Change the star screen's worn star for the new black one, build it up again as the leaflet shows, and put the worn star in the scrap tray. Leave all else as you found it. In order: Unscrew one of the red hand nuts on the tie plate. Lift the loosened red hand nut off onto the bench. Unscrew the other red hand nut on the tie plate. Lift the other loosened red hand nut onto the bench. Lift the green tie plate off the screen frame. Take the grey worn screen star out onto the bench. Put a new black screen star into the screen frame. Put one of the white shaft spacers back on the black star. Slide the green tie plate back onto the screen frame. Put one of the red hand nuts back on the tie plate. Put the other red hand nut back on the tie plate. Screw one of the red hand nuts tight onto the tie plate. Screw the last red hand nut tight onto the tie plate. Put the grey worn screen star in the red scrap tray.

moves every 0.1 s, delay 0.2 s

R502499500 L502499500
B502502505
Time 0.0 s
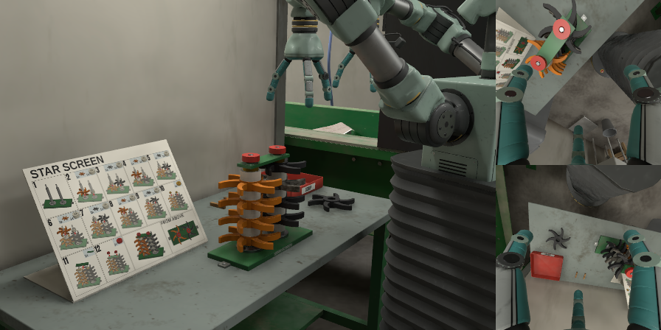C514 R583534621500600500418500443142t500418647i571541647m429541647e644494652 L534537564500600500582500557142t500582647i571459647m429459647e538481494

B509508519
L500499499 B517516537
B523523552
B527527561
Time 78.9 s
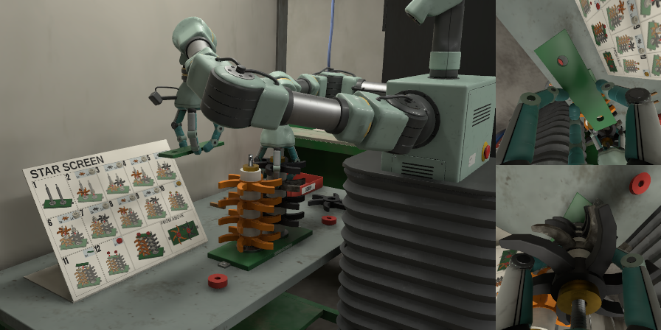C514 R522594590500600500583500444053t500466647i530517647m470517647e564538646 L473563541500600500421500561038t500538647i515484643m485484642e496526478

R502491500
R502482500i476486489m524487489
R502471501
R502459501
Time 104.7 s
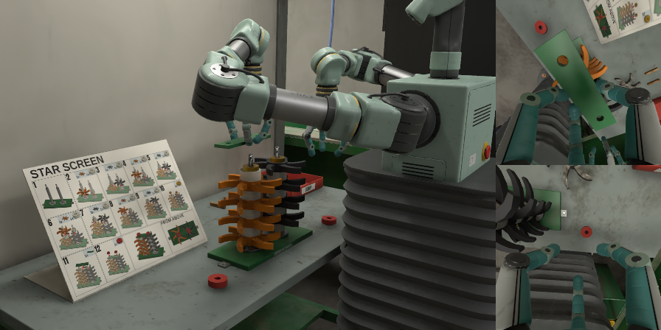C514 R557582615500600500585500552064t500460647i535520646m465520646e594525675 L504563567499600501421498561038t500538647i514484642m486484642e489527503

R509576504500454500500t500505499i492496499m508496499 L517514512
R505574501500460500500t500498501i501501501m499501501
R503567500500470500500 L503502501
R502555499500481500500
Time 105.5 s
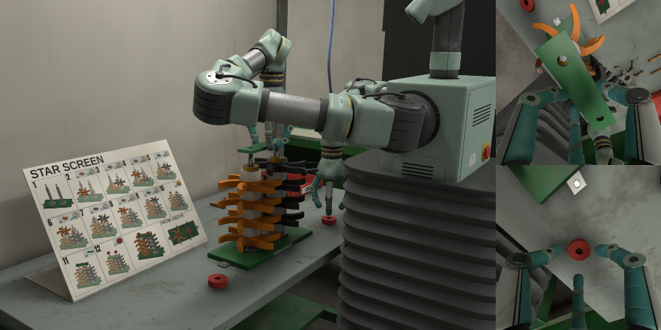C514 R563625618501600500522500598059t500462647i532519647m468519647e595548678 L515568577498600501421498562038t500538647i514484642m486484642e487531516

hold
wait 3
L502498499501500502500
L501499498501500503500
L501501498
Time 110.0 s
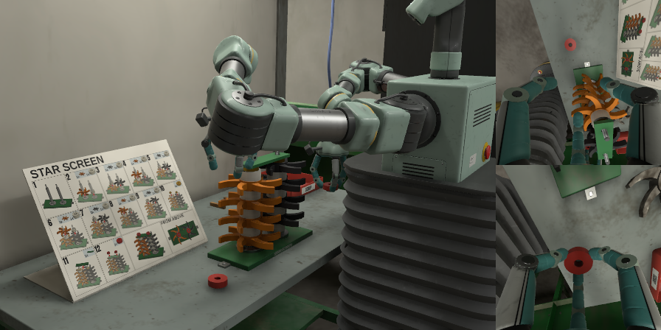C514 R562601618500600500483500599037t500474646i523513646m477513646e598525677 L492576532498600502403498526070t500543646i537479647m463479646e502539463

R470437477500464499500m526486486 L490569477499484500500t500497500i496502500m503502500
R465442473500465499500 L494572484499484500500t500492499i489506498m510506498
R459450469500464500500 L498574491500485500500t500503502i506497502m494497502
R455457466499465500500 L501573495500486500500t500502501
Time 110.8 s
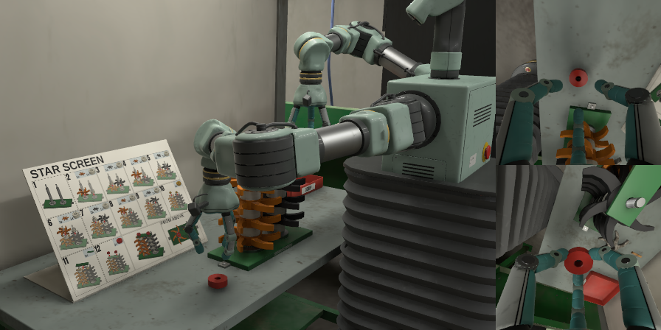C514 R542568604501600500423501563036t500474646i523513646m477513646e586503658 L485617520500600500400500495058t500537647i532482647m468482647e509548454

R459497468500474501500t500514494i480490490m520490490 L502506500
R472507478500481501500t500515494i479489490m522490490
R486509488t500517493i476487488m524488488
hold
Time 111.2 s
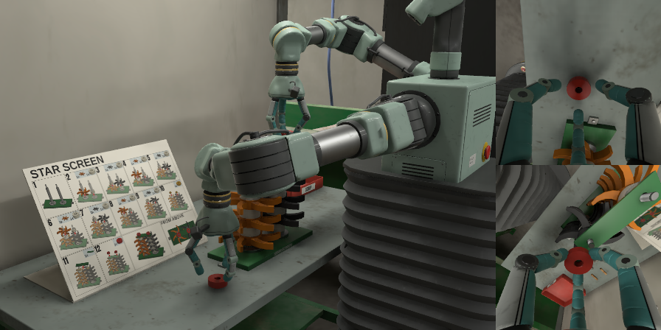C514 R524564591501600500405501530037t500474646i523513646m477513646e573501640 L486627520500600500400500493060t500538647i533481647m467481647e508551455

R499501499
Ri476488487
hold
hold
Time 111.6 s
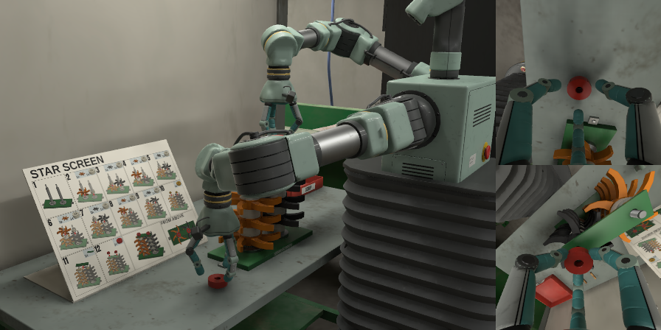C514 R522566589501600500403501524036t500474646i523513646m477513646e572502638 L486627520500600500400500493060t500538647i533481647m467481647e508551455

hold
hold
L500499500
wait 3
R502499501500480500500
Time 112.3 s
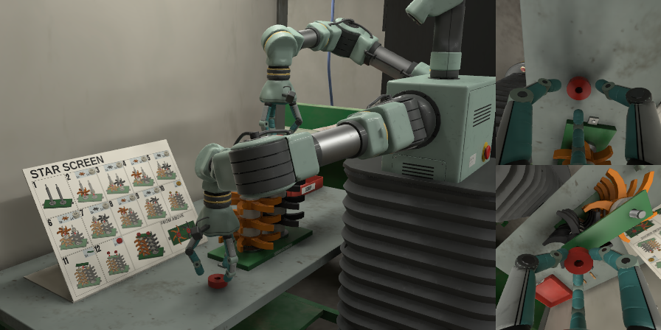C514 R521566589500600500403500524036t500474646i523513646m477513646e572502638 L485627520500600500400500493060t500538647i533481647m467481647e508551455

R503500501500463500500
R503502502500463500500
R503504501500476500500t500518492i475487486m526488486
R502507501t500519491i474486485m527488485
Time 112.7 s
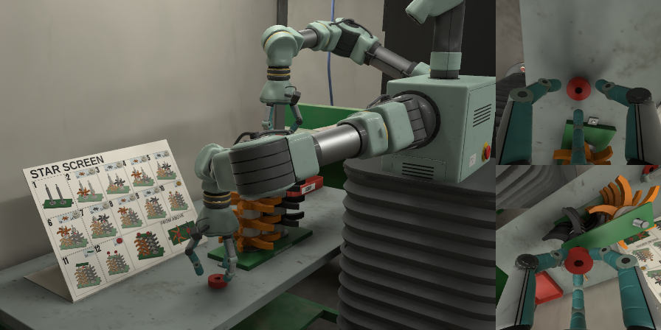C514 R522566589500600500400500497036t500474646i523513646m477513646e572502639 L485627520500600500400500493060t500538647i533481647m467481647e508551455

R502508500
R502506500i473487485m527487486
hold
hold
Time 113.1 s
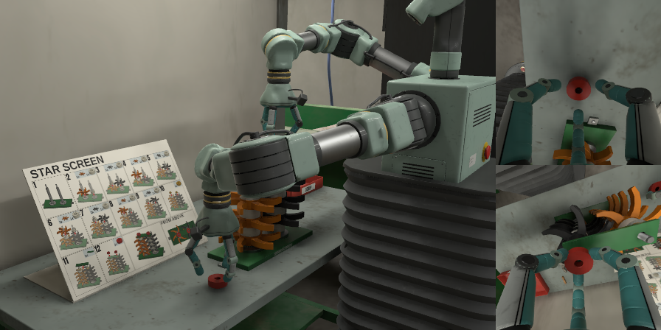C514 R522568590500600500401500488036t500475645i523513646m477514646e572503639 L485627520500600500400500493060t500538647i533481647m467481647e508551455

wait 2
R502502500
R502505501
R501507501
R501507501500504500500
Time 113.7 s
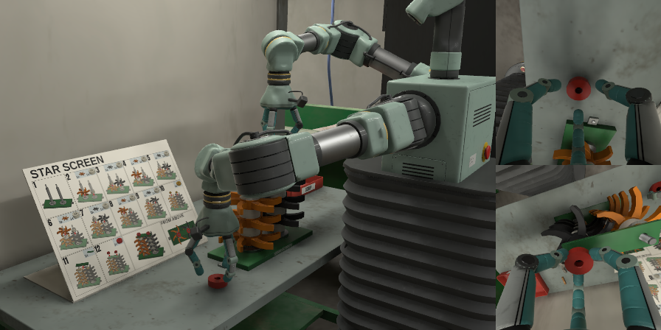C514 R522569590500600500401500488036t500475645i523513646m477514646e571504639 L485627520500600500400500493060t500538647i533481647m467481647e508551455

R502504500500524500500
R502502500500549500500
R502501500500569500500e497508502
R502501500500579500500
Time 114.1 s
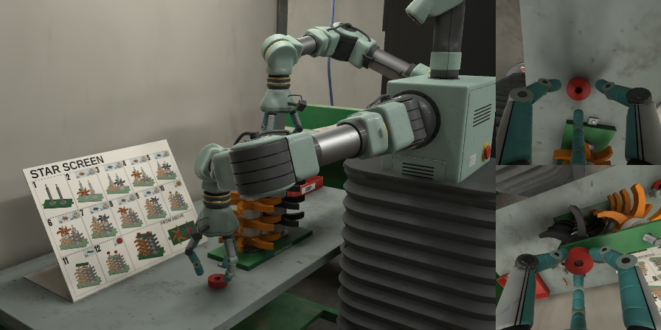C514 R522571590500600500400500499036t500475645i523513646m477514646e571505640 L485627520500600500400500493060t500538647i533481647m467481647e508551455

R502501500500582500500
R502501500500583500500
R502501500500584500500
R502501500500584500500
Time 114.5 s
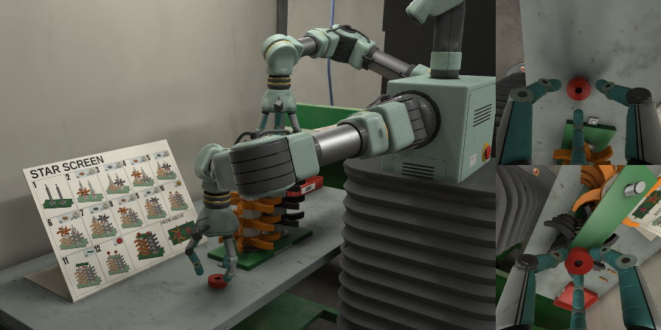C514 R522571589500600500431500573036t500475645i523513646m477514646e570507641 L485627520500600500400500493060t500538647i533481647m467481647e508551456

R502501499500584500500t500518492i472488485
R502501499500584500500e495511501
R502501499500584499500
R502501500500584499500
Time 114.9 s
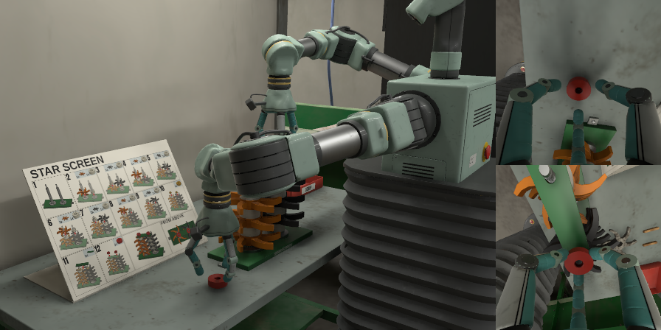C514 R522572589500600500502500600036t500475645i523513646m477514646e570508641 L485627520500600500400500493060t500538647i533481647m467481647e508551456

R502501500500584500500
R502501500500584500500
R502501500500584500500
R502501500500584500500
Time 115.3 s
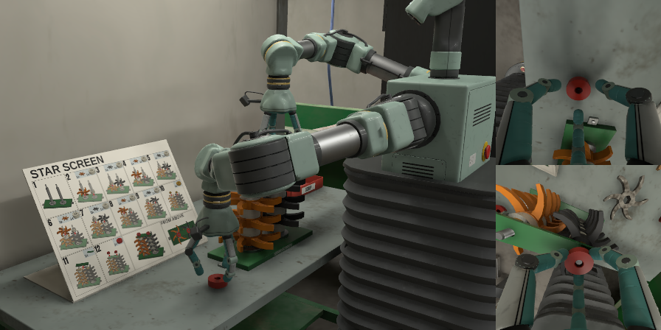C514 R521572589500600500586500551036t500475645i523513646m477514646e569511641 L485627520500600500400500493060t500538647i533481647m467481647e508551456

R502501500500584500500
R502501500500584500500
R502501500500584500500e495516502
R502501500500584500500
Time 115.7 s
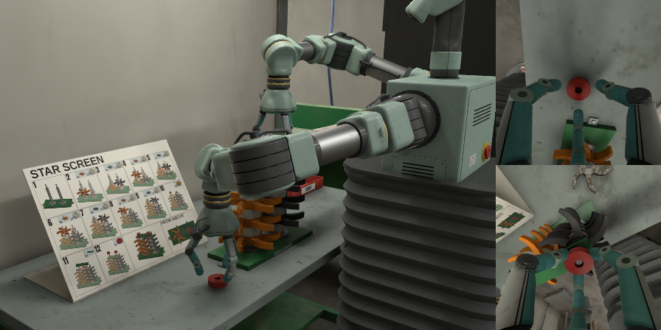C514 R521572590500600500594500465036t500475645i523513646m477514646e568513642 L485627520500600500400500493060t500538647i533481647m467481647e508551456

R501501500500584500500
R501501500500584500500
R502501500500584500500i471489485
R502501500500584500500
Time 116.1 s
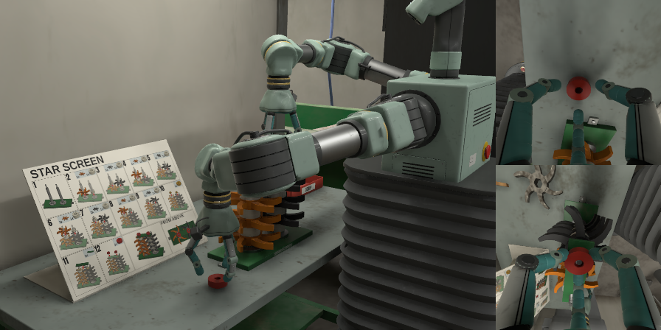C514 R521572590500600500531500405036t500475645i523513646m477514646e567517643 L485627520500600500400500493060t500538647i533481647m467481647e508551455

R502501500500584500500
R502501500500580500500
R502501500500560500500
hold
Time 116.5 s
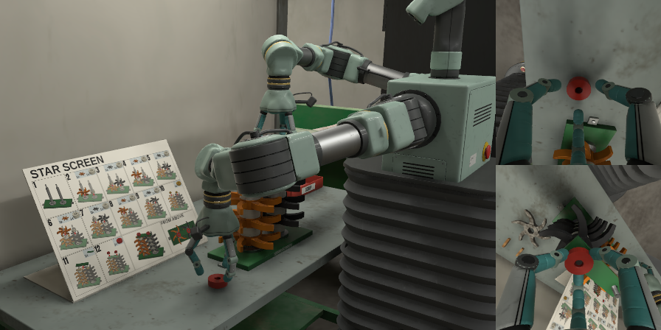C514 R522572590500600500454500411036t500475645i523514646m477513646e567520643 L485627520500600500400500493060t500538647i533481647m467481647e508551455

hold
hold
R501501500500502500500
hold
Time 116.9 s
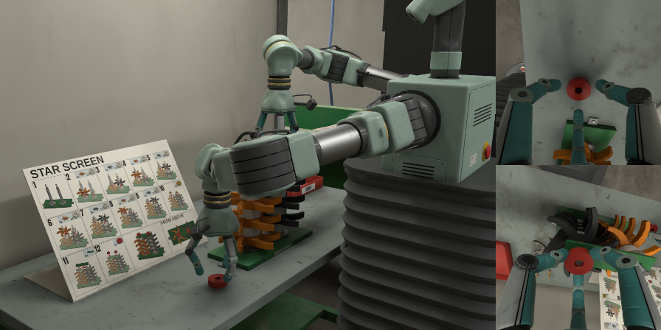C514 R522572590500600500417500445036t500475645i523514646m477513646e566523644 L485627520500600500400500493060t500538647i533481647m467481647e508551455

hold
R501501500500497500500t500513495i478491490m521491490 L501509501
R500501500500490500500t500504498i492497497m508497497 L501518501t500496500i496502500m504502500
R500501500500469500500t500499500i501500500m499500500 L501520501t500488500i489506500m511506500
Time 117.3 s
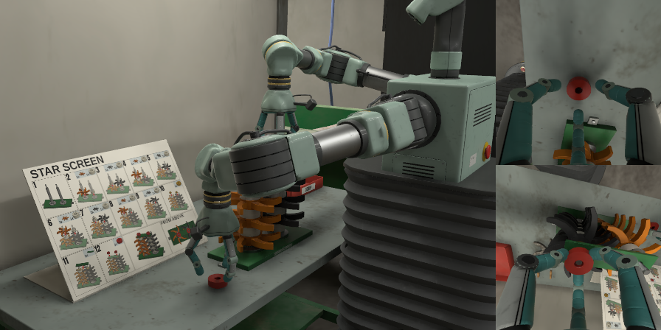C514 R522572590500600500416500446036t500475645i523514646m477513646e566523644 L486627520500600500400500493060t500538647i533481647m467481647e508551456

R500501500500447500500t500498500i502501500m499501500 L500514501t500488500
R501501500500429500500t500497500i503502500m498502500e501491497 Lt500489500i490506500m510506500
R501500500500421500500t500497500i503502500m497503500 Lt500495498i492505497m507504497
R502498500500418500500t500494500i505503500m495503500 Lt500488495i483510491m516509492
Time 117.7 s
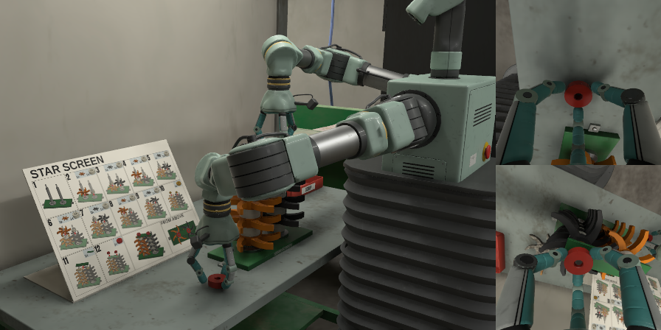C514 R521572590500600500439500421041t500472646i525515646m475514646e566521643 L485633520500600500400500493041t500528647i525485647m476486647e507553457

R501498500500417500500t500495501 L502497500t500481491i473516485m524514486
R501498500500417500500 L502484500500498500500t500482492i476514487m522512488
R502499501500417500500i501500500 L502467500500495500500t500486494i482511491m517509492
R502498500499417500500t500499500 L501448500500483500500
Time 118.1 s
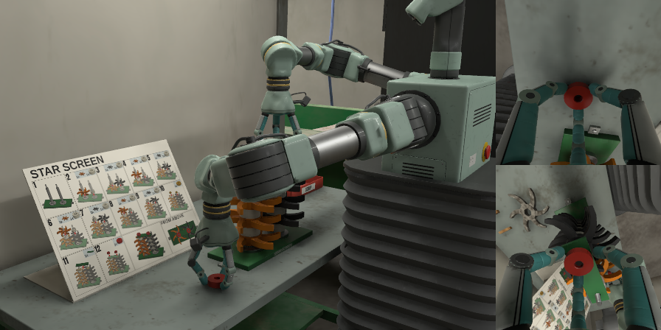C514 R521572590501600500523500403052t500466646i529518646m471517646e567517643 L485633520500600500400500493037t500526646i523486646m478487646e507553457

R503499500499417500500 L501436501500470500500
R502498500499417500500 L501428502500457500500
R502499500499417501500e501495498 L500425504500449500500t500484493i479513489m519510491
R501499500499416501500 L499425508500444500500t500482492i477514487m522512489
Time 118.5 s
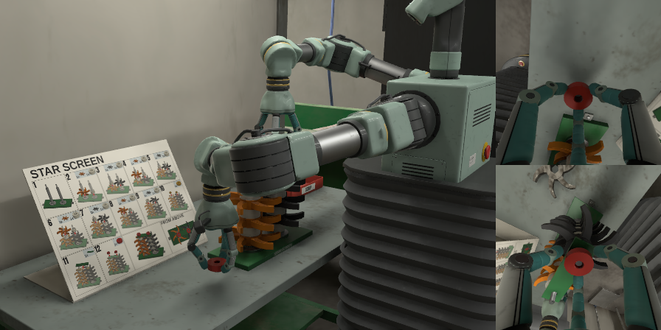C514 R521572590501600500590499457053t500465646i530518646m470517646e569513642 L485618520500600500404500473037t500526646i523486646m478487646e509548454

R502499500500416501500 L499426513500442500500t500480491i474516485m524513487
R502499501500417501500e501495498 L497427518500442500500e481485523
R502498500500417500500 L496428521500442500500
R502499500500417500500 L495429523500442500500
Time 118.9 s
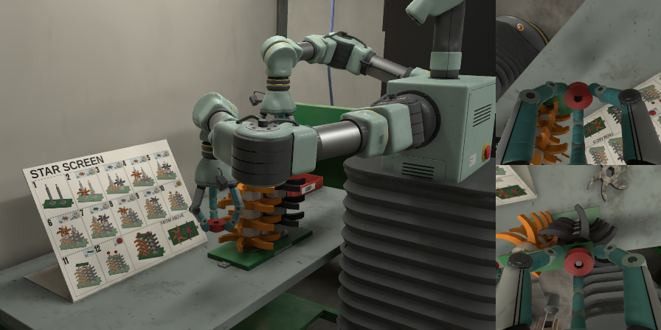C514 R521572589500600500594500533054t500465646i530518646m470517646e569511642 L484598522500600500430500429037t500526646i523486646m478487645e507546456

R501499500500417500500 L496431524500444499500
R501499500499417500500 L497440521500451499500e482472532
R502498500499417500500 L498451518500460499500e488470525
R502498501499416500500 L499468511500474500500e494477515
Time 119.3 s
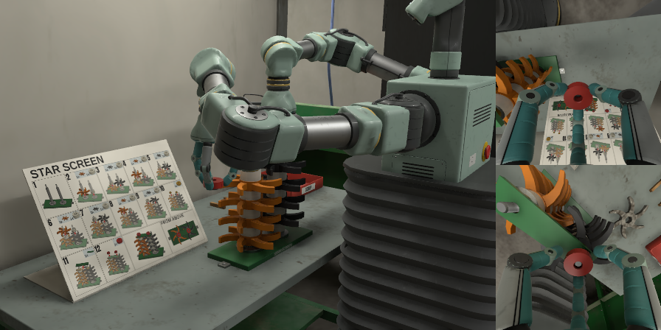C514 R521573590500600500533500594054t500465646i530518646m470517646e570509641 L482576529500600500485500401036t500526646i523486646m478487645e501540465

R502499501500421501500t500504500i497498500m503499500
R502499500500445501500t500511500i490494500m509495500 L501492502t500483493i478515488m520512490
R501499500500476500500t500511500 Lt500487495i482512491m516509493
R501498500500516500500t500501500i498499500m502499500
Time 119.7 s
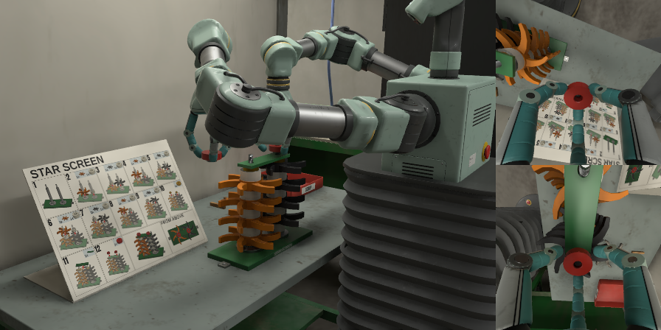C514 R521572590500600500439500579050t500467646i529517646m471517646e570507640 L482563534500600500520500402036t500526646i523486646m478487645e498532471

R501498501500548500500t500506497i492495496m508495497
R501499501500569500500t500515493i482489490m518489491 Lt500486494m516509493
R502499500500579500500t500521490i476486486m524485486
R502498500500582500500t500520491i478488488m522485487e497508501
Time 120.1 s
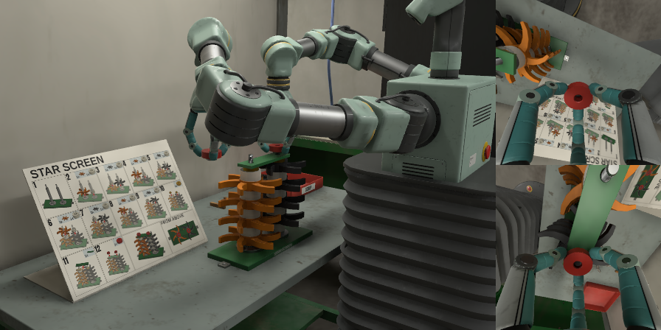C514 R521572590500600500443500582040t500471647i523514646m476514646e570507640 L482563534500600500521500402037t500526646i523487646m478487646e498532471

R502498500500583500500
R502498500500583500500
R502498500501583500500m521484488
R501498500501584500500t500518492
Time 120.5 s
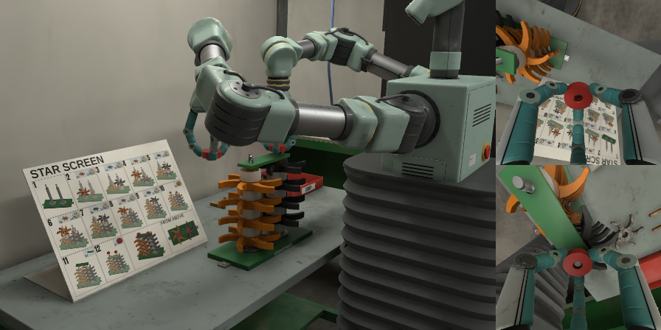C514 R521573590500600500525500597036t500473645i522512645m478515645e570509641 L482563534500600500521500402037t500526646i523487646m478487646e498532471

R501498500501584500500e496510501
R501498500500584500500
R501498500500583500500m521483487
R501498500500583500500
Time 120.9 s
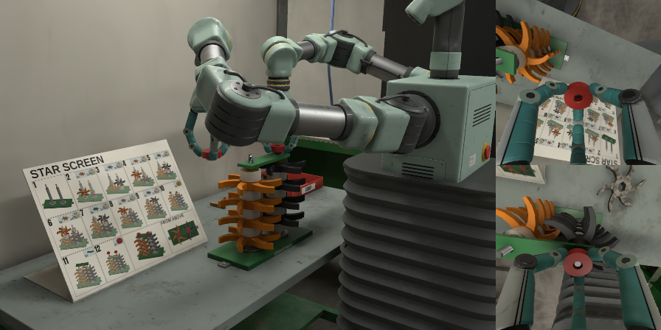C514 R521573590501600500595499530036t500473645i522512645m478515645e569512642 L482563534500600500521500402037t500526646i523487646m478487646e498532471

R500498500501583500500
R500498500501584500500
R500498500501584500500i478489488m520482487
R500498500500584500500
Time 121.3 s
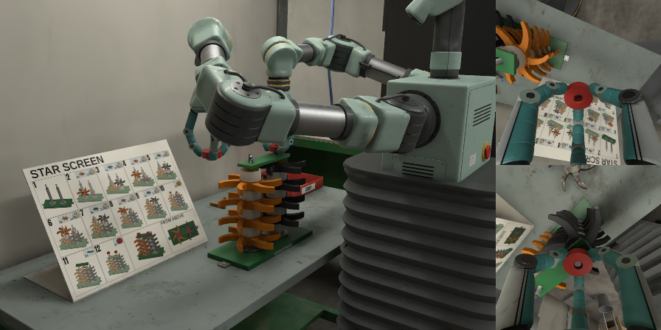C514 R522573590501600500589499454036t500473645i522512645m478515645e568514643 L482563534500600500521500402037t500526646i523487646m478487646e498532471

R500498500500583500500e495515501
R500498501500583500500
R500498501501583500500
R500498501501584500500
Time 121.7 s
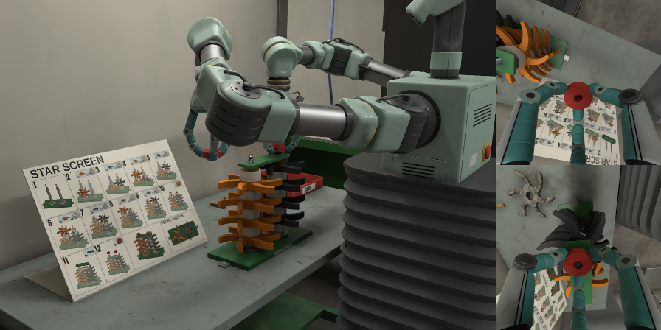C514 R522573589501600499508499400036t500473645i522512645m478514645e567519643 L482563534500600500521500402037t500526646i523487646m478487646e498532471

R500498501501580500500i478489489m519481487
R501498501500559500500 Li482513491m515509493
R501498502500535501500
hold
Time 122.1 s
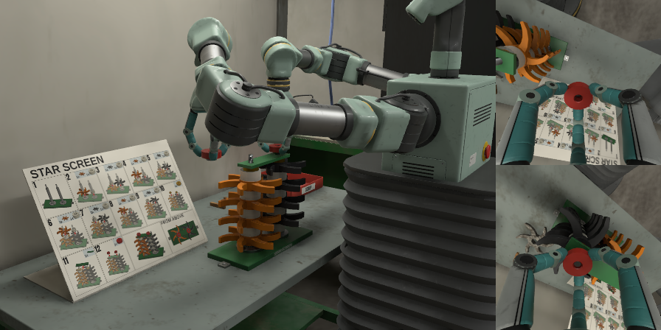C514 R521573589501600500429500430036t500473645i522512645m478514645e566523643 L482563533500600500521500402037t500526646i523487646m478487646e498532471

hold
R501497502500501500500
hold
hold
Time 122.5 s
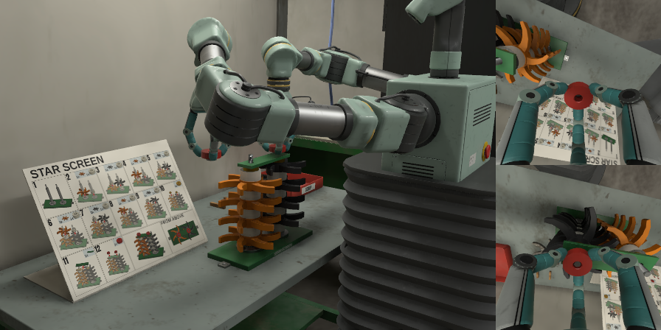C514 R521573589500600500416500446036t500473645i521512645m477513645e566523644 L482563533500600500521500402037t500527646i524487646m478487646e498532471

hold
R502498502500496500500t500514494i484492492m516487491
R502498502500489501500t500505499i494497498m505495498
R502497502500469501500t500499500i501500500m499500500
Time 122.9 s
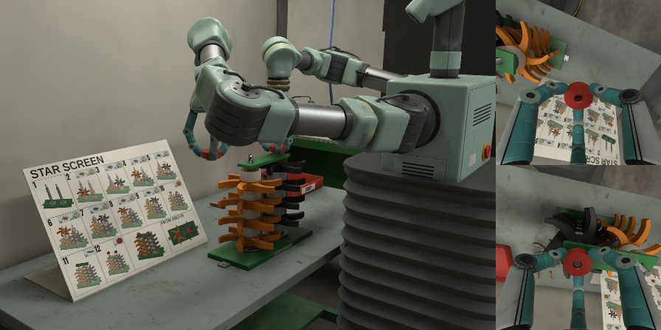C514 R521573589501600499416500446036t500473645i521512645m477513645e566523644 L482563534500600500521500402037t500527646i524487646m478487646e498532471

R502498502500447501500t500498500i502501500m498501500
R502498501500429500500t500497500i503501500m498501500
R502499501500420500500t500496500i503501500m497502500e502489497
R502499500500417500500t500498500
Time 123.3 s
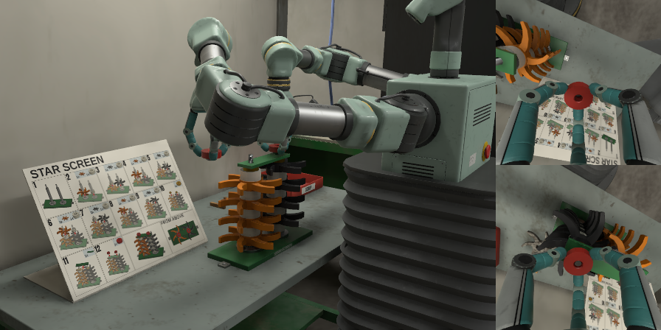C514 R521573590500600499439499421041t500471646i524515646m476514646e566522644 L482563534500600500521500402037t500527646i524487646m478487646e498532471

R502499500500417500500
R502498500500417501500t500499500i503501500m498501500
R502498500500417501500t500498500i503502500m498501500
R502498500500417501500t500498501i503502501m497501501
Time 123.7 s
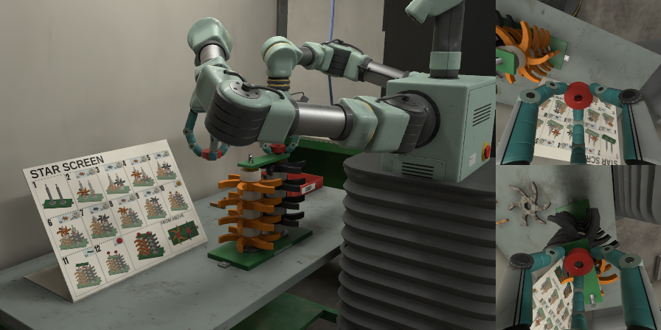C514 R521573590501600500533500406047t500468646i527515646m473516646e568517643 L482563534500600500521500402037t500527646i524487646m478487646e498532471

R502499501500417500500t500498501
R502499500500417500500
R502499500500417500500i501500500
R502499500499416500500
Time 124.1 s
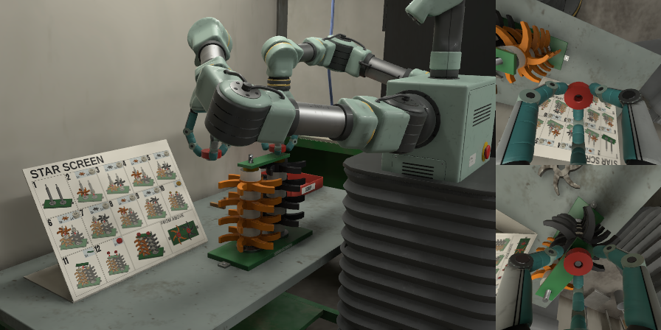C514 R522573590500600500590500457053t500465647i530517647m470517647e569514642 L482563534500600500521500402037t500527646i524487646m478487646e498532471

R502499500499416500500e500496497
R502498500500416500500
R502498500500417501500
R501498500500417501500
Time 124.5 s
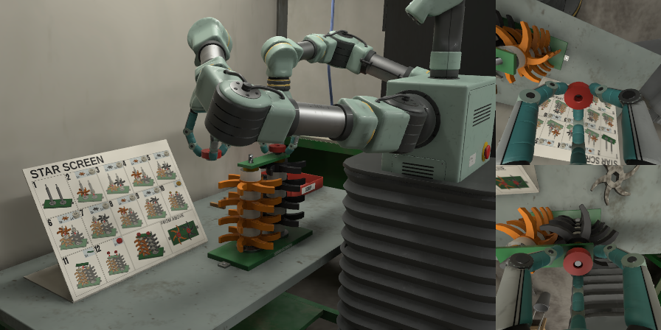C514 R522573590501600500590499544053t500465647i530517647m470517647e569511642 L482563534500600500521500402037t500527646i524487646m478487646e498532471

R501499501499417500500
R502499501500417500500
R502499500500417500500
R502499500500417500500
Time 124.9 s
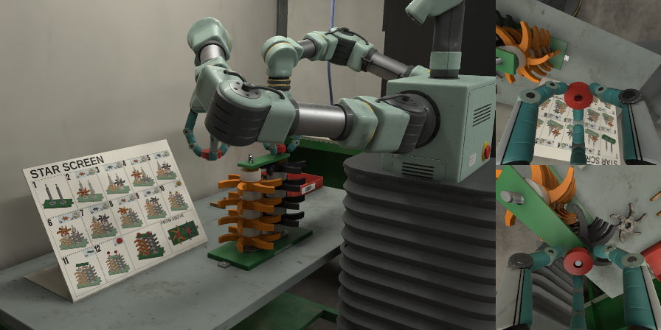C514 R522573590500600500522500598053t500465647i530517647m470517647e570509641 L482563534500600500521500402037t500527646i524487646m478487646e498532471

R502499500499421500500t500504500i496498500m504498500
R501498500499445500500t500512500i490494500m511494500
R501498500500476500500t500509500i492496500m508496500
R501499501500516500500t500506498i492496497m508496497e497505500
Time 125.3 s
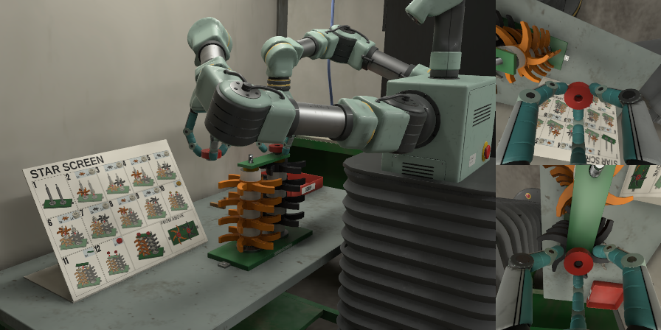C514 R522573590500600500434500575046t500469647i527515647m473515647e570507640 L482563534500600500521500402037t500527646i524487646m478487646e498532471

R502499500500548500500t500512494i484491492m516491492 Lt501485494m514509494
R502499500500569500500t500520491i475486486m525486486
R502498500500579500500t500521491i474486486m525485486
R502498500501582500500t500520491
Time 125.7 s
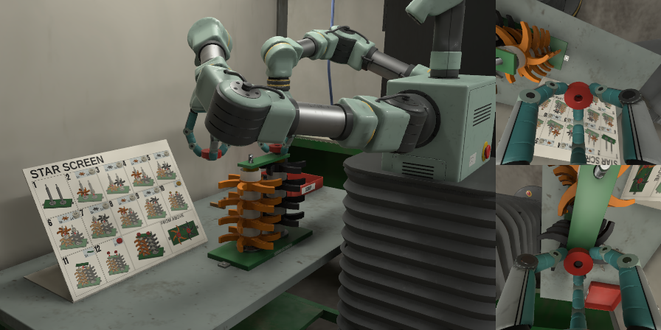C514 R522573590501600500451501587037t500474646i524513646m477513646e570507640 L482563534500600500521500402037t500527646i524487646m477487646e498532471

R502498501501583500500t500519491
R502498501501583500500e497508501
R502498501500583500500
R502498501500584500500
